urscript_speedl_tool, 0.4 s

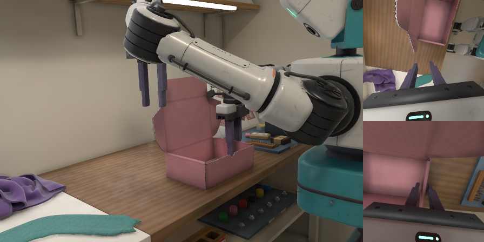R 169 332 1099, 2 100 1, 70 -2 72, 28. L -80 125 889, 0 100 0, 91 0 -41, 39. Base. Camera 380, -1 20 98, 100 4 0

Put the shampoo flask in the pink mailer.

speedl(in_tool([0.002, 0.019, -0.144, 0.05, 0.00, 0.00]), a=5) # right
rq_move(193) # right
speedl(in_tool([0.000, 0.000, 0.000, 0.00, 0.00, 0.00]), a=5) # left
rq_move(176) # left
set_base([0.000, 0.000, 0.000])
